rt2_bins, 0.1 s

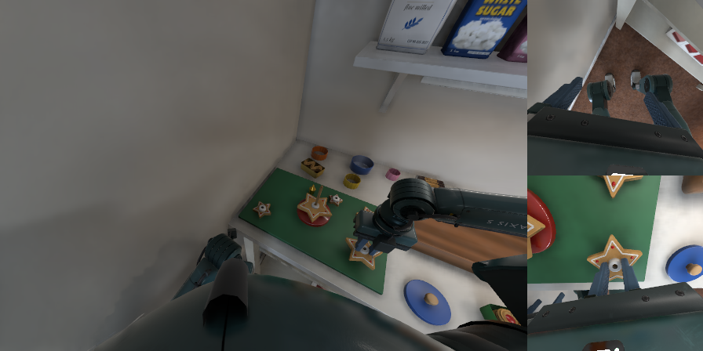R 279 -307 839, 1 1 -100, -46 -89 -1, 23. L 284 48 714, 0 -1 -100, -34 -94 1, 110. Base. Camera 110 -12 1314, 70 -10 -70, -14 -99 0

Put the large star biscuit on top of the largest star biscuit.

0 129 128 147 127 128 129 212 128 128 128 128 128 128 0 128 128 128
